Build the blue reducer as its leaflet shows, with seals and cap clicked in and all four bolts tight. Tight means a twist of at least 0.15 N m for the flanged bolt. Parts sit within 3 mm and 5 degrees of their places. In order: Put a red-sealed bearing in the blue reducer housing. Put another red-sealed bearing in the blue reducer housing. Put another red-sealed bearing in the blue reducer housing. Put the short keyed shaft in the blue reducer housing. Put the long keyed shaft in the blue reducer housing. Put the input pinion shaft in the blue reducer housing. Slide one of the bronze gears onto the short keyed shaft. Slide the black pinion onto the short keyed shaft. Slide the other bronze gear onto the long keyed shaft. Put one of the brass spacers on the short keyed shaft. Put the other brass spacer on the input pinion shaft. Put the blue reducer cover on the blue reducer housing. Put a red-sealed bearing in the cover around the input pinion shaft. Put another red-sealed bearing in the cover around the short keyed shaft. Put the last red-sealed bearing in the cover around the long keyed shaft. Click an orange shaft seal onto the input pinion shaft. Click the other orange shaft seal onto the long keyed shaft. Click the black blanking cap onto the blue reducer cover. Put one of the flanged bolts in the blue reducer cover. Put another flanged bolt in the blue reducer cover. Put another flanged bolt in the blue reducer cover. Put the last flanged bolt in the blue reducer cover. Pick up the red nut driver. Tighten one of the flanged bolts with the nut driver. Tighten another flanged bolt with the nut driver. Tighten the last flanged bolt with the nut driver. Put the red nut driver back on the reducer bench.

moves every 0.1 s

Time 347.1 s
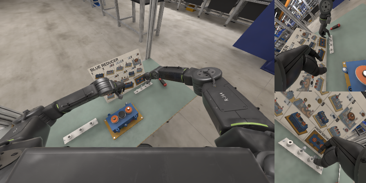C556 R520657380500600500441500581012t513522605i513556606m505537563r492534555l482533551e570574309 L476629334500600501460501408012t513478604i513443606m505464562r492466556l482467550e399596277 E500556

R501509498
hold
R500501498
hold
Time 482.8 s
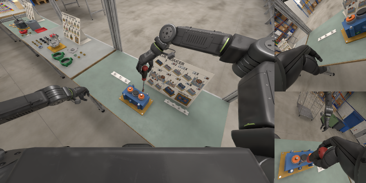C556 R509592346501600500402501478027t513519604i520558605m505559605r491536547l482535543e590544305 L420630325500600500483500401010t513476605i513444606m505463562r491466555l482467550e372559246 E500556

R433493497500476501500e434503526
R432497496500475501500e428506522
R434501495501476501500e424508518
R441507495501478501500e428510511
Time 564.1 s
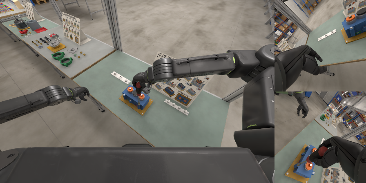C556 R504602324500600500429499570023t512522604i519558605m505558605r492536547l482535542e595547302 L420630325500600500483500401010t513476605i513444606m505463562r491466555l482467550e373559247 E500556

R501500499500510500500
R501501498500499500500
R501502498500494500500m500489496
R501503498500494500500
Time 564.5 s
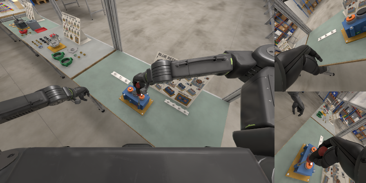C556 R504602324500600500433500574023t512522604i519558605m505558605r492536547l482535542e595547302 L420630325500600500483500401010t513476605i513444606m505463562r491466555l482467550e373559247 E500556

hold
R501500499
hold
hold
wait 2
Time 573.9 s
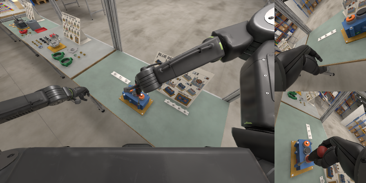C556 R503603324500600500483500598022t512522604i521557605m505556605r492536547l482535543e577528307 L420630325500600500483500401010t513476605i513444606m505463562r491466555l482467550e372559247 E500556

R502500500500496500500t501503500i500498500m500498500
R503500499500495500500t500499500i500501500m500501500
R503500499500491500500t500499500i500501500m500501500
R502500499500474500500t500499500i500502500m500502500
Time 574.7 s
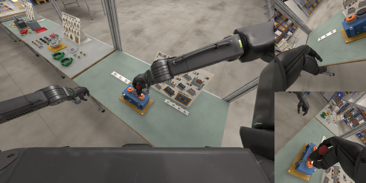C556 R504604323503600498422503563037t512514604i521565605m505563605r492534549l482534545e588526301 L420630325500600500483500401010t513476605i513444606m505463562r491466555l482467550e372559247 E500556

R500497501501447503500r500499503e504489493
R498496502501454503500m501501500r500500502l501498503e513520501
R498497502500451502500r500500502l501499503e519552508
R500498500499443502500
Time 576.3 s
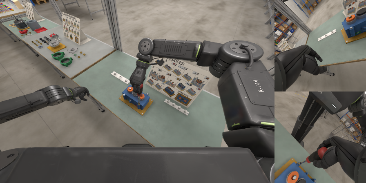C556 R504603324500600500453500412030t512516605i520560605m506557606r492533555l482533550e576549311 L420630325500600500483500401010t513476605i513444606m505463562r491466555l482467550e373559247 E500556

R501500499501539499500t502519495i499492498m499494497r500500498l500500498e528486489
R502500499501559500500t502520495i499491498m499494497
R503499498501569501500t502521495i499489498m500492497r500500497l501500498e544478478
R503499498501571501500t502522493i499488497m500490496l501501498
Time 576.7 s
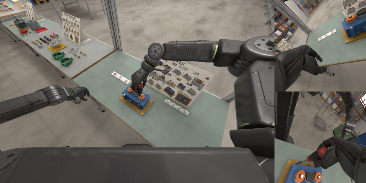C556 R504603324502600501410502456026t512520604i520559605m505557605r492533552l483533548e587544307 L421630325500600500483500401010t513476605i513444606m505463562r491466555l482467550e372559247 E500556

R501499499500569501500t503525492i498486497m500489496r500500498e521453479
R500499499500563502500r500500498l500500498
R500499498500554503500r500500498l500500498e486437485
R501499496500546502500r500500498e487457490
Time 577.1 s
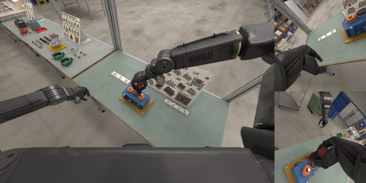C556 R504603325502600500403502524026t512520604i520559605m505557605r492533550l482533545e590527301 L420630325500600500483500401010t513476605i513444606m505463562r491466555l482467550e373559247 E500556

R501500495500543501500e498491498
R502500497500550501500i499486496r500501498l500501498
R501499500502561501500
R501499502503570501500e475517519
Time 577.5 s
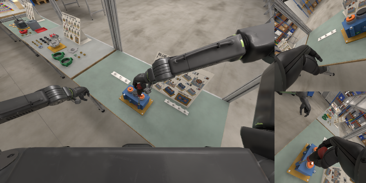C556 R504603324502600498432503573026t511520604i521559605m505557604r492534548l482534543e589527301 L420630325500600500483500401010t513476605i513444606m505463562r491466555l482467550e372559247 E500556

R499499501503571501500e455499520
R499499500503554501500i498487496m500490496r499501499l500501500
hold
hold
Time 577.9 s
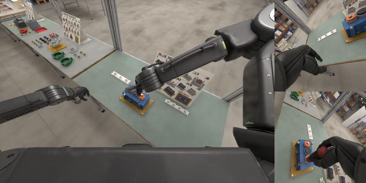C556 R504603324500600500481500598026t511520604i521559605m506557604r491535547l482535543e579526306 L421630325500600500483500401010t513476605i513444606m505463562r491466555l482467550e373558247 E500556

Rt504522493i498488497m499491497r500501500
R503499499t503517495i498491497m499494498
hold
hold
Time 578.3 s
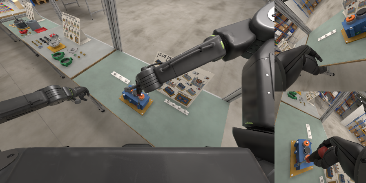C556 R504603324500600500483500598026t512520604i520559605m505557605r492536547l482535543e577526306 L420629325500600500483500401010t513476605i513444606m505463562r491466555l482467550e372559247 E500556

hold
R500499499
hold
hold
R501500499500499500500t502509498i499494499m500496499
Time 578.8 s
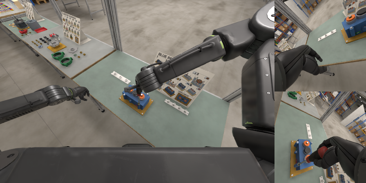C556 R504603324500600500483500598026t512520604i520560605m505558605r492536547l482535543e577526306 L420629325500600500483500401010t513476605i513444606m505463562r491466555l482467550e373558247 E500556

R501500499500497500500t500501500i500499500m500499500e501498499
R501500499500495500500t500499500i500501500m500501500e503496498
R501500499500491500500t500499500i500502500m500502500
R501500499500474500500t500499500i500502500m500503500
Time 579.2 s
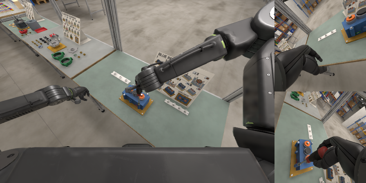C556 R504603324501600500478500597030t512518604i520561605m505559605r492536547l482535543e577525306 L420629325500600500483500401010t513476605i513444606m505463562r491466555l482467550e373558247 E500556

R502500499500455500500t500498500i500503500m500503500e533499487
R502500499499439501500t500497500
R503499498499434501500i500501500m500502500r500499501l500499501e520480482
R502498498500440502500m500502500r500499503l500500502
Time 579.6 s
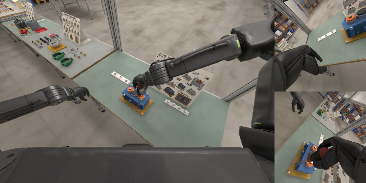C556 R504604324502600499435502576035t512515604i520564605m505562605r492536547l482535543e586524301 L420630325500600500483500401010t513476605i513444606m505463562r491466555l482467550e373559247 E500556

R500496501501451503500l500498504e495478491
R498496503501459503500l500499503e508509500
R498497503501460502500t501500500r500499504l500500502e520541507
R500499500500452501500r500499504l501499502
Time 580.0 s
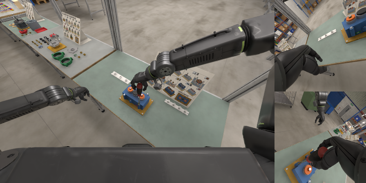C556 R504603324502600500403502524037t512515604i520564605m505563605r492534551l482534547e588523300 L421630325500600500483500401010t513476605i513444606m505463562r491466555l482467550e373559247 E500556

R503499499499443501500r500500504l501499503
R503499498499435502500r500500502e494559518
R501498497498431502500
R499498497499429502500r500500501e461529522
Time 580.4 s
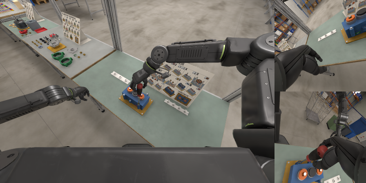C556 R504603324502600501409502459037t513515604i520564605m505564605r492534555l482533550e588542305 L420629325500600500483500401010t513476605i513444606m505463562r491466555l482467550e372558247 E500556

R498499497499434501500e454511520
R499499498499453501500
Re479508508
R502499498500490500500t500504500i500496500m500496500e492516504
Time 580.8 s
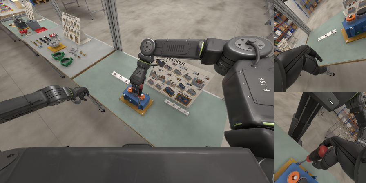C556 R504603324500600500447500415037t513515604i520564605m505564605r492534556l482533550e578546310 L421630325500600500483500401010t513476605i513444606m505463562r491466555l482467550e373558246 E500556

R502500499501495499500t500505500i500495500m500495500
R502500499501495499500i500495500m500495500
R501500499500494500500t500504500i500495500m500495500e493499502
R500500499500502500500t500501500i500499500m500499500
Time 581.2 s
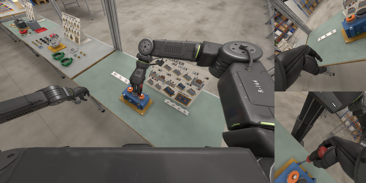C556 R504603324500600500453500412029t513518604i520559605m505558605r492534556l482533550e576549311 L420630325500600500483500401010t513476605i513444606m505463562r491466555l482467550e372559247 E500556

R501500499500524500500t501512498i499495499m500496499r500500499l500500499e517492494
R502500499501548500500t502522494i498491498m500492497r500500497l500500498
R503500499501564500500t503527491i498488496m500488495e545482480
R503499498500571501500t502525492i498487496r500500498l501500498
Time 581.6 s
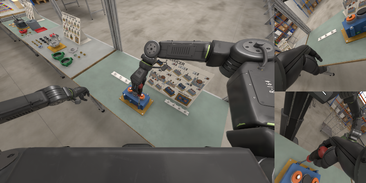C556 R504604324502600501422502437026t513520604i520559605m505558605r492534553l482533548e585546308 L421630325500600500483500401010t513476605i513444606m505463562r491466555l482467550e373559247 E500556

R502499498500572501500t502526491i499485496m500487495r500500498l501501498e529459478
R500499499500569502500r500500498
R500499499501560502500t503526491r500500498l500500498
R500499497500551502500e483441487
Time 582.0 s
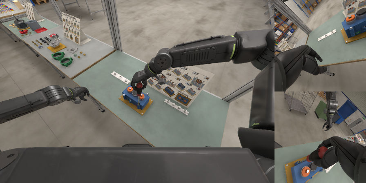C556 R504603325502600501401502510025t512520604i521558605m505557605r492534551l483534546e590530302 L420630325500600500483500401010t513476605i513444606m505463562r491466555l482467550e372559247 E500556

R501500495500544502500i497487496r500500498l500500498e491471493
R501500495500546501500e501504501
R501500498501555501500
R501499501502566501500t504526491r500501498l500501499
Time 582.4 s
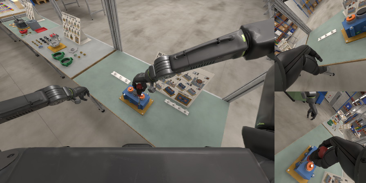C556 R504603324503600499419503559025t512520604i520558605m505557605r492534549l482533544e589525301 L420629325500600500483500401010t513476605i513444606m505463562r491466555l482467550e373559247 E500556

R500499502502572502500e465510520
R499499501503564502500e455495518
R499499499503542501500
R500499499r499501499l500501499
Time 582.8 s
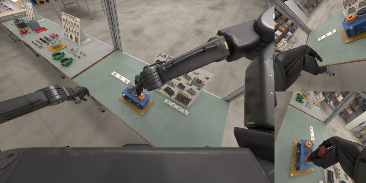C556 R504603324500600499477500597025t513520604i520558605m505557605r492535548l482534543e578526306 L420630325500600500483500401010t513476605i513444606m505463562r491466555l482467550e373559247 E500556

hold
hold
hold
R501499499500499500500t503521493i499489497m499490497r500501500
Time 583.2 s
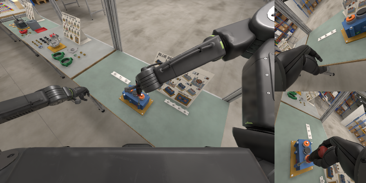C556 R504603324500600500483500598025t513520604i520558605m505557605r491535547l482535543e576526306 L420630325500600500483500401010t513476605i513444606m505463562r491466555l482467550e372559247 E500556

R500500499500497500500t501508498i500496499m500496499
R500500499500495500500t500499500i500501500m501500500r500499500
R501500498500491500500t500499500m501501500r500499500
R502500498500474500500t500499500i499502500m500502500e520499492
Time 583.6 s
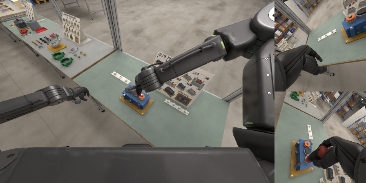C556 R504603324500600500478500598029t513518604i520560605m506558605r491535547l482535543e578526306 L420630325500600500483500401010t513476605i513444606m505463562r491466555l482467550e373559247 E500556

R502500499500454500500t500498500i500502500m500503500
R502500499499439500500t500495500i500505500m500505500r500500501l500500501e532491482
R502499498499434500500t499496500i500504500l500499503
R502498498500441502500t499498500i500501500r500499505e500469485
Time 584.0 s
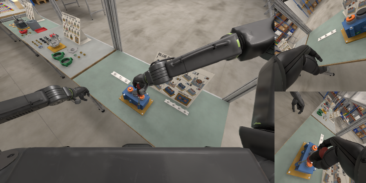C556 R504604324503600498428503570037t513514604i520564605m506563605r492535548l482535544e586523301 L420630325500600500483500401010t513476605i513444606m505463562r491466555l482467550e372559247 E500556

R500497501501452503500r500499503l501498504e494476491
R499496503502460503500t500501500r500498503l500499502e506505499
R499497503501462502500r500500504
R500498500500454501500l500500501
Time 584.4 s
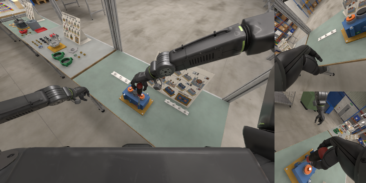C556 R504603324502600501403502526037t512514604i520564605m506564605r492533552l481533547e588522300 L421630325500600500483500401010t513476605i513444606m505463562r491466555l482467550e373559247 E500556

R503499499499443501500r500501503
R502499498498435502500l501500501e497562518
R501499497498431502500r500500501l500500501
R499499497498430502500l500500501e462530522
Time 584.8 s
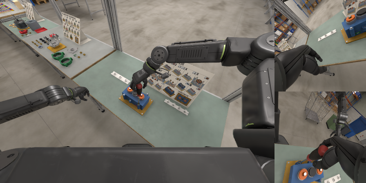C556 R504603324502600501405502470037t513515604i520564605m506564605r492534555l482533548e588542305 L420629325500600500483500401010t513476605i513444606m505463562r491466555l482467550e372558247 E500556

R499499497499433501500l500500501e453513521
R499498498499451501500
Re479510508
R501499498500488500500t500503500i500497500m500496500l501500501
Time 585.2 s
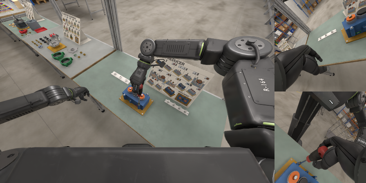C556 R504603324500600500447500415037t513515604i520564605m506564605r492534556l482533549e578546310 L421630325500600500483500401010t513476605i513444606m505463562r491466555l482467550e373559247 E500556

R502500498501494500500t500505500i500495500m500495500
R502500499501495500500i500495500m500495500
R501500499500495499500t500501500i500497500m500495500
R501500499500500499500t500504499m500498499
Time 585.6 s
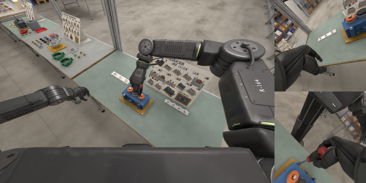C556 R504603324500600500452500412029t512517605i520560606m506558605r492534556l483533550e576548311 L420630325500600500483500401010t513476605i513444606m505463562r491466555l482467550e372559247 E500556

R500500499500522500500t501514497i499493498m500495498r500500498l500500498e515496495
R501500499501546500500t502522494i499489497m499492496
R503500499501563500500t502519495i499490497m499493497r500500497l500500498e545482480
R504499499501570501500t503520494i498489497m499492497l500500498
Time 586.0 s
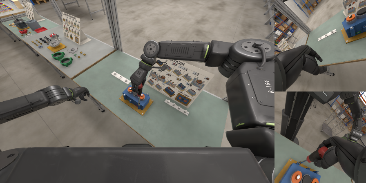C556 R504604324502600501423502436025t512520604i521559605m505557604r492534554l482533548e584546308 L421630325500600500483500401010t513476605i513444606m505463562r491466555l482467550e373559247 E500556

R502499498500570501500t504523493i498488497m500491497r500500498
R500499499500568502500t504524492m500490497r500500498l500500498e515448480
R499499498500560502500i498487497r500500498
R501499498501552502500r500500498l500501498e484438486
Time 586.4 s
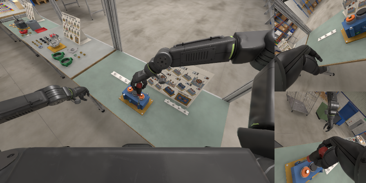C556 R504603325502600500400502507025t512521604i521559605m505556604r492534551l482533546e590531302 L420629325500600500483500401010t513476605i513444606m505463562r491466555l482467550e372559247 E500556

R502499496500545502500e490466492
R502500496500544501500m500490496r500500498l500501498e501501500
R501500497500553501500
R501499500502564501500
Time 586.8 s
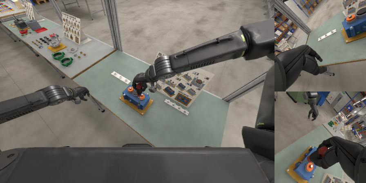C556 R504604324502600499417503556024t512521604i521559605m505556604r492534549l482535544e589525301 L421630325500600500483500401010t513476605i513444606m505463562r491466555l482467550e373559247 E500556

R500499502503572501500r500501499e469513520
R499498501503567501500e454497519
R499499500503547501500
hold
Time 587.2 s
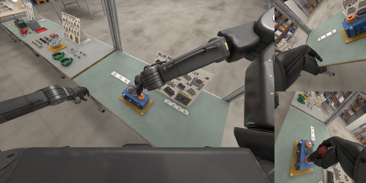C556 R504603324500600499475501597024t512521604i521559605m505556604r492534548l482535543e579527306 L420630325500600500483500401010t513476605i513444606m505463562r491466555l482467550e373559247 E500556

hold
Rt503518495i498488497m500493498r500501499
Rt503515496i498490497m500494498
Rt503514497i498491498
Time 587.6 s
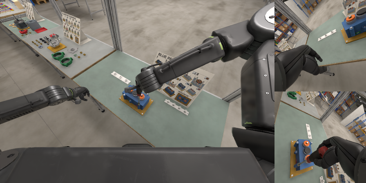C556 R504604324500600500483500599025t512521604i521559605m505557605r492535547l482535543e577527307 L421630325500600500483500401010t513476605i513444606m505463562r491466555l482467550e373559247 E500556

R500499499500499500500t501506499i499496499m500497499
R500499499500497500500t500501500i501500500m500500499r500499501
R501500499500495500500t500500499i500501500m500501500e503497498
R502500499500494500500t500499500i500502500m500502500
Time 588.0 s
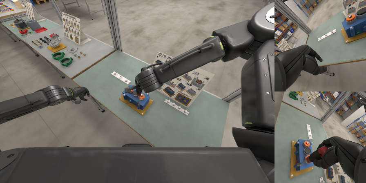C556 R504604324500600500480500598028t512519604i521561605m504558605r492535548l482535543e577527306 L420630325500600500483500401010t513476605i513444606m505463562r491466555l482467550e373559247 E500556

R502500498500480500500t500498500i500502500m500502500
R501500498499460500500t500497500i500504500m500504500
R501500498499443500500t500496500m500505500r500500502l500500501e534495483
R502500498499434500500t500497500i499501500m501504500r500499505l500498504
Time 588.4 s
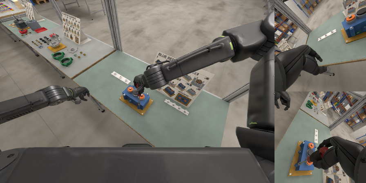C556 R504604324502600499448502585035t512516604i521565605m504562605r492534549l482535543e584526303 L421630325500600500483500401010t513476605i513444606m505463562r491466555l482467550e373559247 E500556

R502498498500438501500l500499503e505471483
R501497500500448502500r500500502e494471489
R499496503501457503500r500500502l500500501e502496497
R499497503501461503500l500500501e517530505
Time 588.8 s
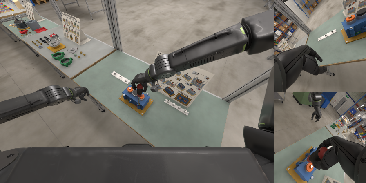C556 R504604323503600499409503542037t512514604i520564605m505564605r492534553l482534546e585519299 L420630325500600500483500401010t513476605i513444606m505463562r491466555l482467550e372558247 E500556

R500498502500455502500r500500503l501499503
R502499499499445502500
R503499498499437502500e500563517
R501499497499432502500l500500501
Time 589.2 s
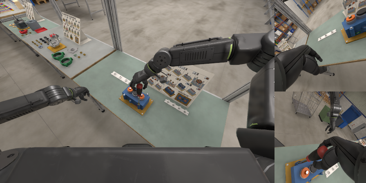C556 R504604324502600500402502483037t512514604i520564605m505564605r492534556l482532549e591538303 L420630325500600500483500401010t513476605i513444606m505463562r491466555l482467550e372559247 E500556

R499498497499430502500e464533522
R498498497499431501500e452514522
R499498498499447501500
R500499498499468500500e474508510
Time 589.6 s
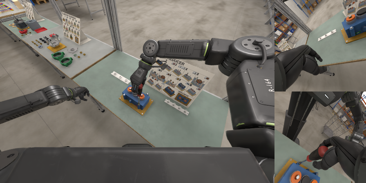C556 R504603324500600500439500421037t512514604i520564605m505564605r492534556l482533550e580545309 L420630325500600500483500401010t513476605i513444606m505463562r491466555l482467550e373558247 E500556

Rt500502501i500498500m500499501e489516505
R502500498500494499500t500507501i500495500m500493501
R502500499501495500500t500505500i500495500m500495500e494504502
R501500499501495500500t500505500i500495500m500494500
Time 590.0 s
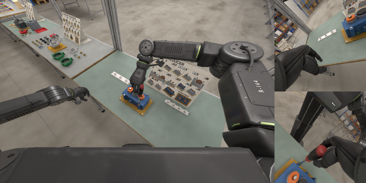C556 R504604324500600500451500413028t512519605i520560605m505559606r492534556l482533550e576549311 L420630325500600500483500401010t513476605i513444606m505463562r491466555l482467550e372559247 E500556

Rm500498500
R500499499500517500500t501510498i499496499m500496499r500500499l500500499
R501500499500541500500t502518495i499492498m500493497r500500497l500500498e530492489
R503500499500561500500t502514496i499493498m500494497l501500498
